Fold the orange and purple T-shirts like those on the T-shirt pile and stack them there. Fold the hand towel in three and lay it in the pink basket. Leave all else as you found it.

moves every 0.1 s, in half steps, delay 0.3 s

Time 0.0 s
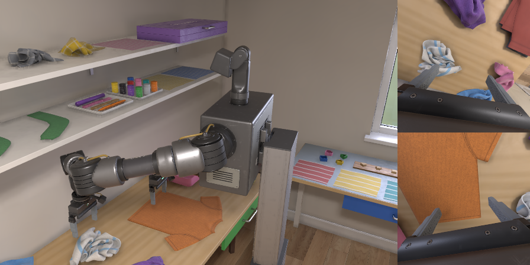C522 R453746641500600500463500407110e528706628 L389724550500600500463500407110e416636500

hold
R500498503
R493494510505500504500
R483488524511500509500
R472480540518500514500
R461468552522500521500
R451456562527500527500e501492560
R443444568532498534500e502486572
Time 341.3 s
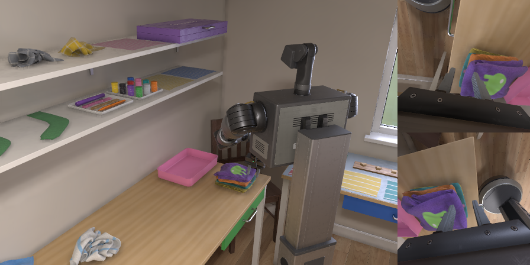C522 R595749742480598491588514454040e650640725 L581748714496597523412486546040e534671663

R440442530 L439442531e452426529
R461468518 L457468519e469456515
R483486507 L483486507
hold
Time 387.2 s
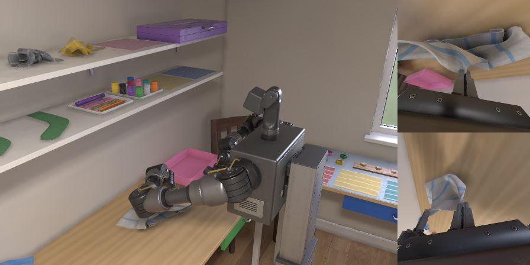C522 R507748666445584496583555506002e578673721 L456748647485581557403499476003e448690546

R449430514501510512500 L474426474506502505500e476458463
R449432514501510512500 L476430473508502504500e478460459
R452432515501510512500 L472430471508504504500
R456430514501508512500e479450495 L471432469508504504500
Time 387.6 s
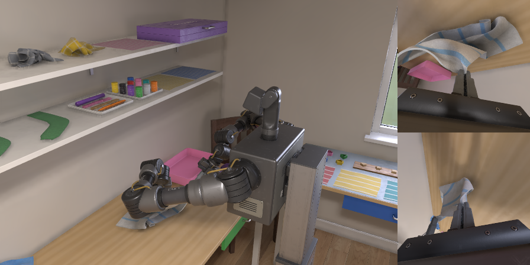C522 R497734668439579500579561501002e572665721 L450734641483577562403497478003e443682538

R457426516501510512500 L471430469508502504500
R459426515501510512500 L471430474508502504500
R457424511500506514500 L471428479510500507500
R455426510502502516500 L471428484513496508500
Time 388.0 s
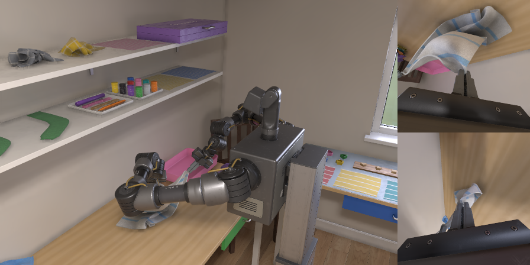C522 R487720671433574504574568496002e567655720 L445720635483573566402495480003e440675529

R455428512501500519500 L472426488514494510500
R454426515501500519500 L473424490514494510500
R460426516501500519500 L474424494516494508500e495472472
R461422518501500519500 L473428497516494508500
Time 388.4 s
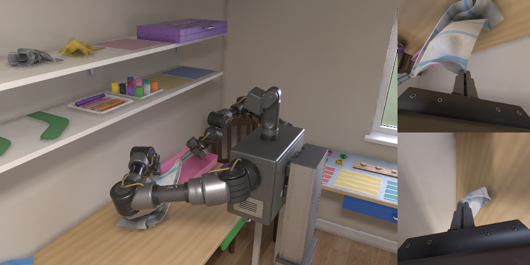C522 R478705674426567507567574494002e566648720 L439705631479567572403492478003e438669522

R460420516501500519500 L473428497515494511500
R458420517503500518500e503474498 L472428495515494511500
R457422516503500518500 L472426495517494510500
R458426513501500519500 L472424495516496508500
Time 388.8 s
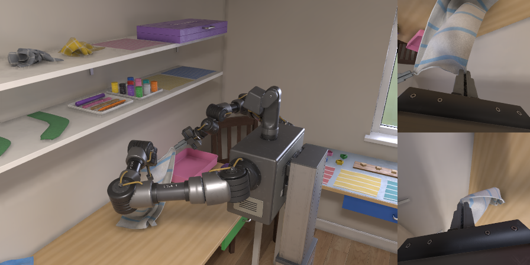C522 R470690677418557507557582495002e567645720 L433690630472557577404489474003e437664518

R458428510501502519500 L473422497516494508500
R459432512501500519500 L473424497514494510500
R466440512502500516500 L479438495513494508500e501478487
R475452510501500512500 L484454494510496507500
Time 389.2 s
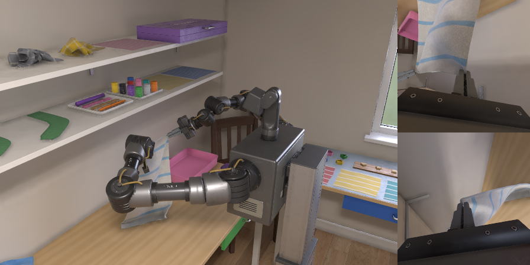C522 R461674680412546508546589496002e567641719 L427675629466546582406486469003e437660514

R486472505 L490474497
R496490501
hold
hold
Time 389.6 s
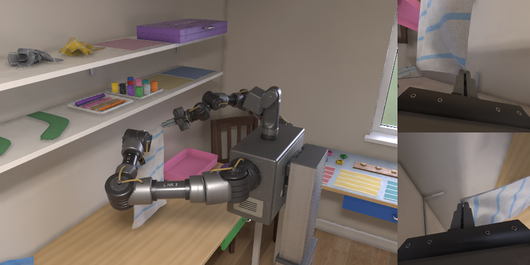C522 R454663683408538508538592496002e566640719 L423663628461538584408484465003e437657512

hold
hold
hold
hold
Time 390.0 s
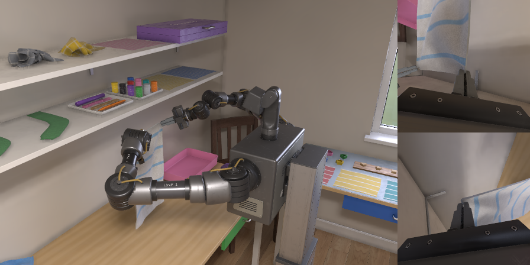C522 R454662683408538508538593496002e566640719 L423663628461537584408483465003e437657512

hold
hold
hold
hold
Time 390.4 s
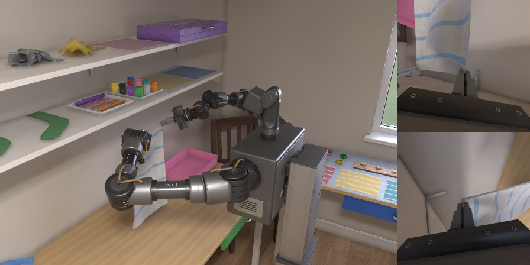C522 R454662683408538508538593497002e566640719 L423663628461537584408484465003e437657512

hold
hold
hold
hold
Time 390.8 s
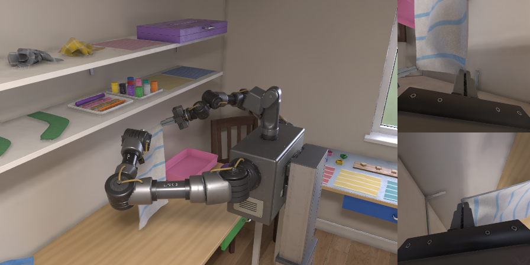C522 R454662683408538508538593496002e566640719 L423663628461537584408484465003e437657512

hold
hold
hold
hold
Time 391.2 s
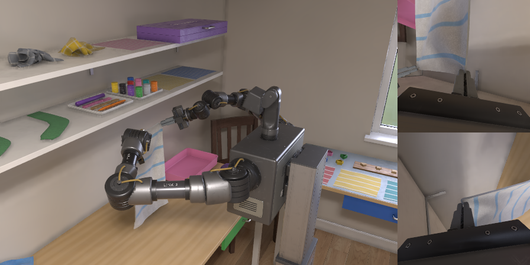C522 R454662683408538508538593496002e566640719 L423663628461537584408484465003e437657512

hold
hold
hold
hold
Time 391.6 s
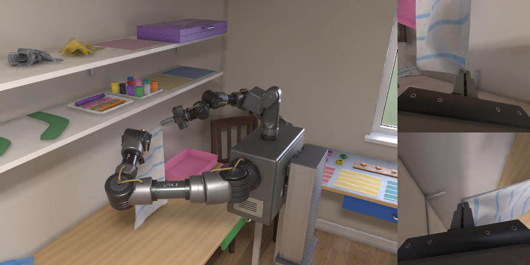C522 R454662683408538508538593496002e566640719 L423663628461537584408484465003e437657512

hold
hold
hold
hold
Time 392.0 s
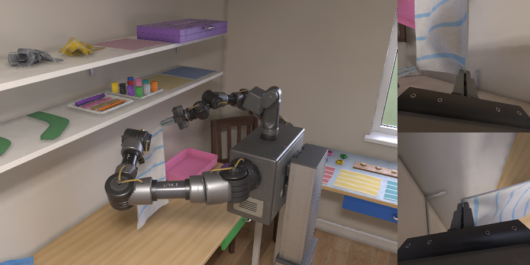C522 R454662683408538508538593496002e566640719 L423663628461537584408484465003e437657512

hold
hold
hold
hold
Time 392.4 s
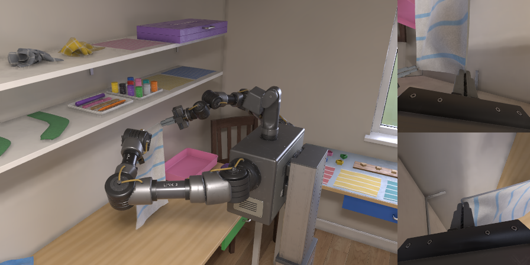C522 R454662683408538508538593496002e566640719 L423663628461537584408484465003e437657512

hold
hold
hold
hold
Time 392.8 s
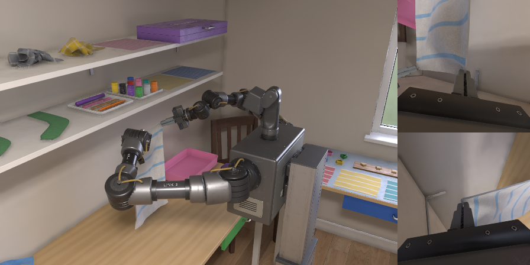C522 R454662683408538508538593496002e566640719 L423663628461537584408484465003e437657512

hold
hold
hold
hold
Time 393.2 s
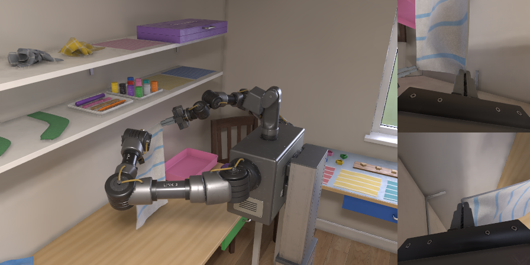C522 R454662683408538508538593496002e566640719 L423663628461537584408484465003e437657512

hold
hold
hold
hold
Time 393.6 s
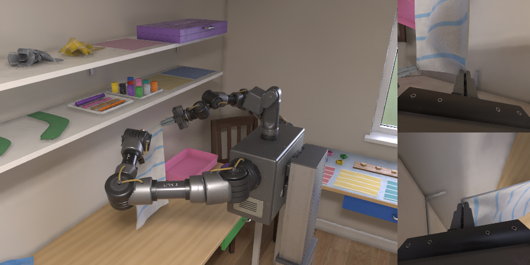C522 R454662683408538508538593496002e566640719 L423663628461537584408484465003e437657512

hold
hold
hold
R514504495 L510504490499500498500
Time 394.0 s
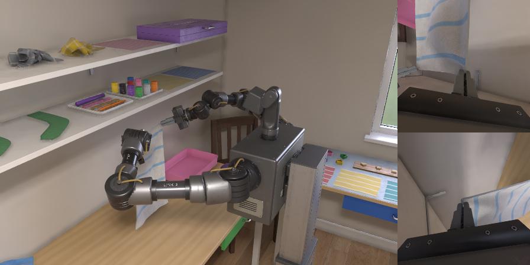C522 R454662683408538508538593496002e566640719 L423663628461537584408484465003e437657512

R528510488500500497500 L522508479496500498500
R540518481499500491500 L535516470492500496500
R548524478500502486500 L543524467487498495500
R550532477500502483500 L546534468484498494500
R547538476499502481500e498472494 L545538470483500493500
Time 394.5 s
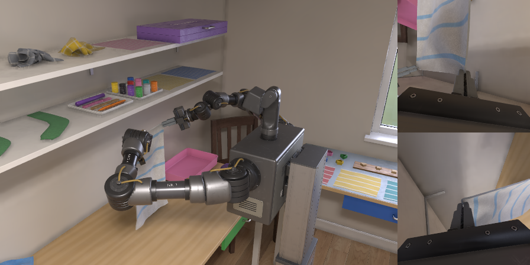C522 R459664680409540508540592496002e567639719 L427664625462540583408484465003e437656510

R545544478498500480500e494474492 L544542471481500491500
R545546478499500478500e489476491 L542544473479500491500e504460509
R544548479499502478500e485480489 L542546473479500491500e499452508
R544552479498502477500 L544550471477500492500e503448510
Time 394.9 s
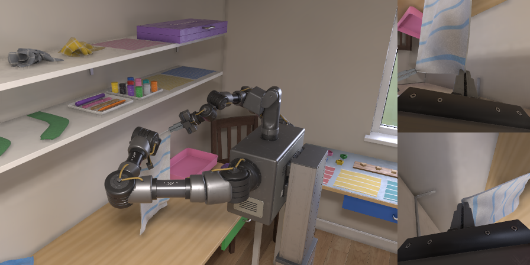C522 R467671676413550508549587495002e567634718 L435671620464549579407485467003e437653511

R541552478500502476500 L544552471477500492500e504446512
R540550477499500474500 L540550474476498490500e504440517
R541548478499500474500 L540550474477498489500e506448523
R543546477498502477500e478476483 L543550474477500489500e507452527
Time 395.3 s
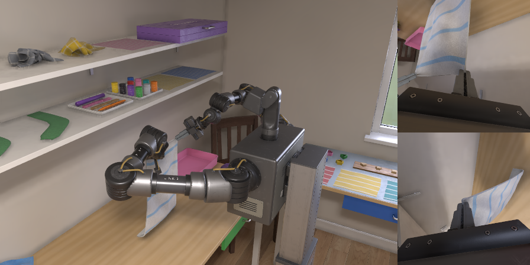C522 R476680671421562507561579494002e564631716 L444680615467561572406486469003e438643513

R544548479498502477500e479466481 L545548473477500492500e508456529
R545548478500500476500 L545546473477500492500e508456536
R545550478500500476500 L542548473479500491500e509468537
R544550476500500476500e472484481 L540550474477500489500e507478537
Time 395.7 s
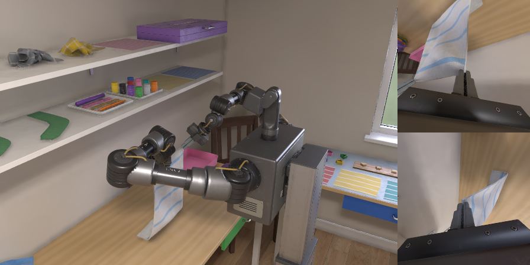C522 R484690666432573506573568493002e559627713 L453690610472573562405489470003e439634518

R544552476497502475500e470478475 L540552474476500490500e508476539
R544548476498502477500e468484476 L539552475477500492500e509476543
R539542479499500478500e472496481 L534542476483500493500e507486534
R530530484500500483500 L528530480485500493500
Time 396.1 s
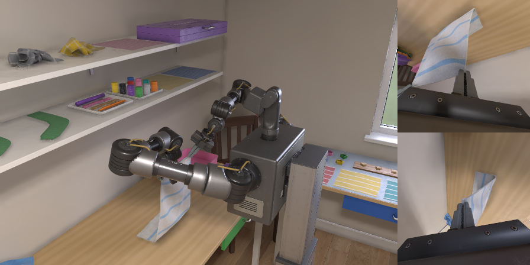C522 R493700661445583505583556493002e554624709 L461700605477583551405491472003e440629525

R517518493 L515516487
R508508497
hold
hold
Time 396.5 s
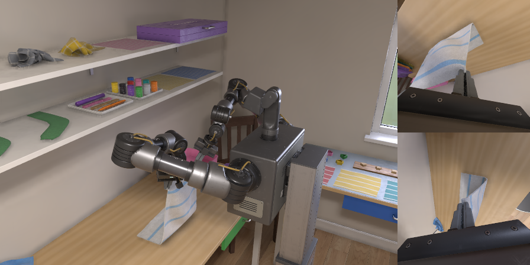C522 R499707657455589504589545492002e550624707 L468708601481589541404492472003e441627530

R501500502
hold
hold
hold
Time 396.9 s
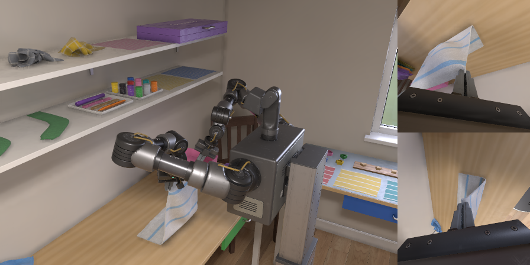C522 R500708656456589504589545492002e550624707 L468708600481589541404493472003e441627530

hold
hold
hold
hold
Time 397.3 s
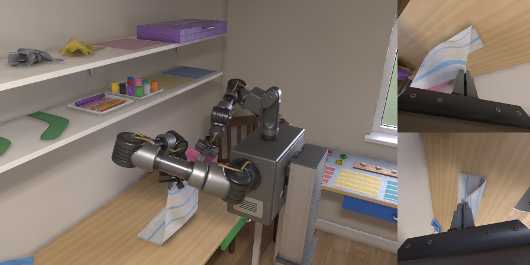C522 R500708656456590504589545492002e550624707 L468708600481589541404493472003e441627530

hold
hold
R508510497501500494500 L508510494493504500500
R517520493500500490500 L519520489487510499500
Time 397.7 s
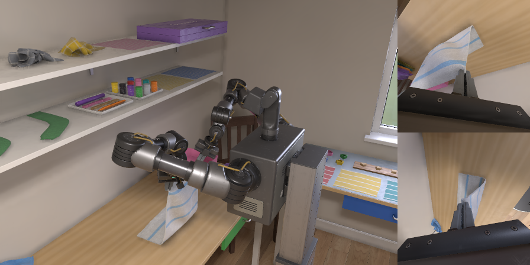C522 R500708656456589504589545492002e550624707 L468708600481589541404493472003e441627530

R527530486498500484500 L529532482483514497500
R532538482499500481500 L534538476480516497500
R535544480499500478500 L539542472479518498500
R536546482499500478500 L544542471478518496500e511498546
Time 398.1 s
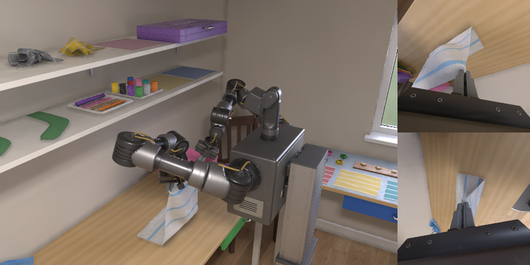C522 R502710655459591504591541492002e548625706 L470710599483591537403492477003e441628534

R536546482499500478500 L544542471478518496500e512492548
R538546481499500478500 L545542473478518496500e515494553
R538544478499500478500 L545542473478516496500e510512552
R538544478499500481500 L543544474480512497500e511524553
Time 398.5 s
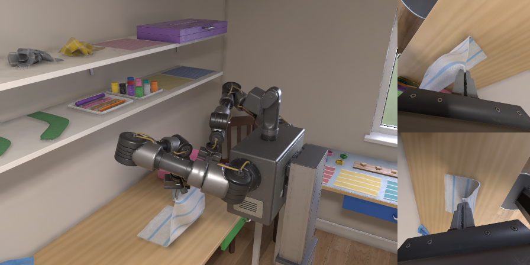C522 R508719651472596502595528491002e542629703 L478719594489596526401492489003e443629542

R541544478499500481500 L544544476482508496500e510532552
R544544479499500481500 L544546476484506494500e510534549
R544542479500500483500 L545546478483504493500
R545542478500500483500 L545546478484504492500
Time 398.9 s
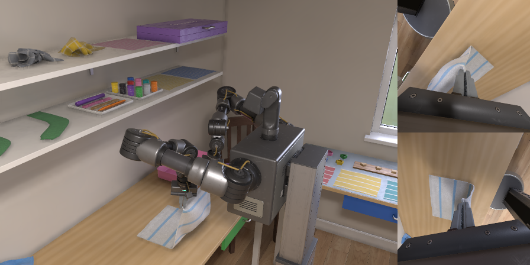C522 R517729646486599501599514491002e536635700 L488728589494599513400494500003e445633553

R548544478500500483500 L545544478484504492500
R544544479498500484500 L541540478485504493500
R536538482500500486500 L534536483487502495500
R528528488499500488500 L525530487489502495500
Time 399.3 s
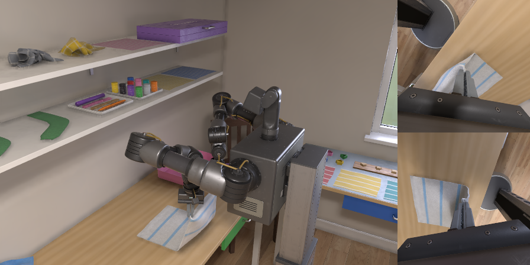C522 R525736642496600501599504491002e530643696 L496736585499600504400498502003e448641561

R517516493500500493500 L515518490493502497500
hold
hold
hold
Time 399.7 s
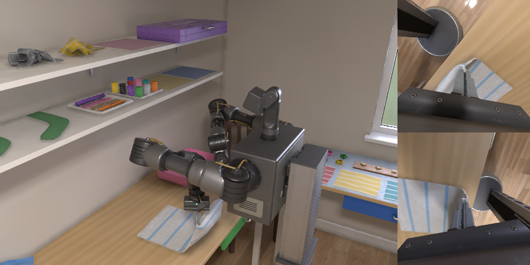C522 R531743639504600499599496491002e528649694 L502743582502600496400502503003e450648566

hold
R489508505 L491508504
R476518512501500502500 L478518511501498502500
R463528517e508518511 L466526517
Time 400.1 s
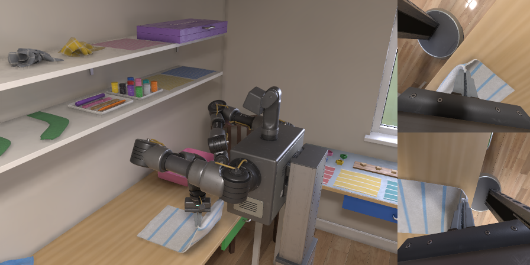C522 R532744639504600500599495491002e528649694 L502743582502600496400502503003e450648566

R455536520501500504500e507522510 L457532519504498502500
R449540524501500504500e509524513 L452536519504498502500
R448542527502500506500 L451540520505496504500
R450542526501500509500 L451542520508494504500
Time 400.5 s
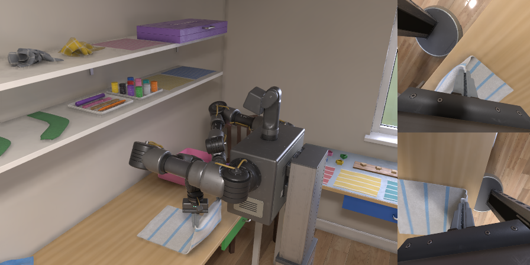C522 R526747641503600500600497491002e529653696 L497747584501600497400501502003e447651562

R454542525501500512500 L453544521511490505500
R457544523502500513500 L452544522512488504500e487530465
R457544523503500515500 L453544524513486505500
R459544525502500516500 L455544522513486505500
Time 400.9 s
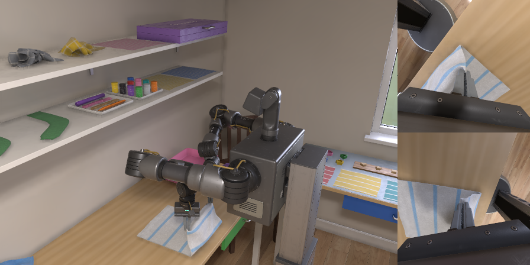C522 R516756646498600500600502491002e532659698 L487755589499600502400499498003e444658556

R461540525502500516500 L460542519513486505500
R465534520502500513500 L467536516511488505500
R473526514501500509500 L475528513511490505500
R483516507502500506500 L486516508
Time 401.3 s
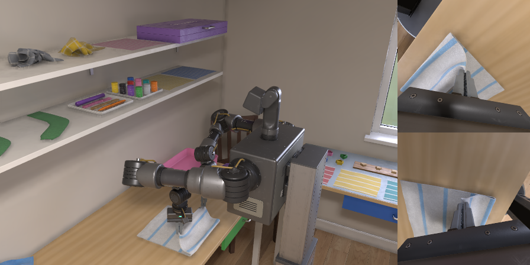C522 R507765651488599501599512491002e535666700 L478764593496599511401497488003e443665549

hold
hold
hold
R511490495500500497500 L510490493496502498500
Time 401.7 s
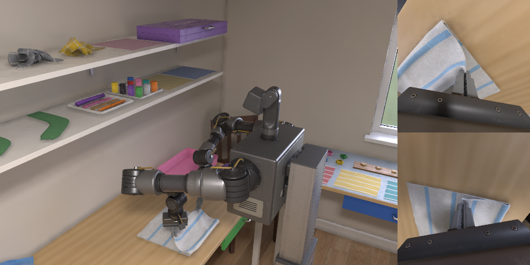C522 R503769653483599502598517491002e536669700 L474769596493598516402496483003e442669546

R522480489500500493500 L521478488492506499500
R533466481499500488500e485470493 L533464481488512496500
R543456474497500485500e481460487 L543458477485514496500
R546450475498500484500 L544454476484516494500
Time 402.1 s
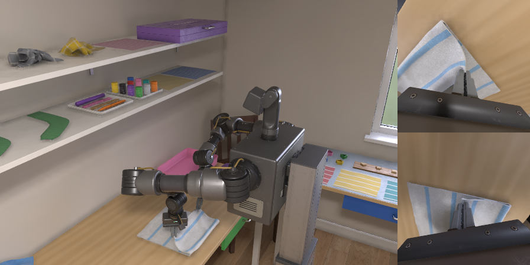C522 R504768653484599502598516491002e535668700 L475768595494599515401496484003e442667548

R547452476500500483500 L544456476484516494500
R549454475500500483500 L546458475484514494500
R551458476500500486500e490480493 L550458474487510495500e514462537
R554462476499500488500e487472489 L554462472489508495500e516466536
